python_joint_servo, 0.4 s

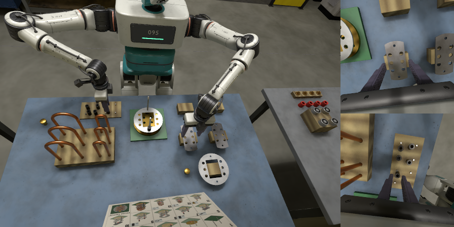R joints 110 57 -117 128 92 -75 -25, 356 -231 71, 0 0 -100, -100 -4 0, 27. L joints 111 28 -126 84 113 -68 47, 530 185 81, 1 -1 -100, -4 100 -1, 73. Torso joints 327. Base. Camera 898 -77 872, -52 18 -84, 11 98 15
right.servo_j([1.913, 1.001, -2.043, 2.226, 1.606, -1.313, -0.430])
right.gripper.move(0.027)
left.servo_j([1.940, 0.495, -2.191, 1.458, 1.972, -1.187, 0.821])
left.gripper.move(0.073)
torso.move(0.327)
base.move(0.000, 0.000, 0.000)

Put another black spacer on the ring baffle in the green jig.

right.servo_j([1.881, 0.993, -2.057, 2.217, 1.573, -1.292, -0.421])
left.servo_j([1.940, 0.493, -2.191, 1.457, 1.972, -1.187, 0.821])
